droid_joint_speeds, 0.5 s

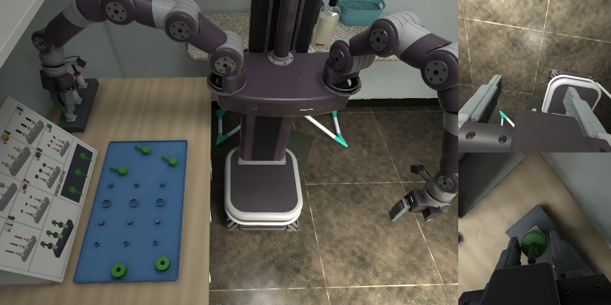R joints 91 48 13 61 19 52 -75, 113 -744 893, 25 -13 -96, -45 -89 0, 45. L joints 26 39 33 78 1 31 -27, 451 372 777, 0 0 -100, 0 -100 0, 94. Torso joints 650. Base. Camera 839 -182 1633, -59 0 -81, -1 100 1

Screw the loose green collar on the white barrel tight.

[-0.01, -0.03, 0.02, 0.04, -0.01, -0.05, 0.11, 0.70, 0.00, 0.00, 0.00, 0.00, 0.00, 0.00, 0.00, 0.00, 0.000, 0.000, 0.000, 0.000]
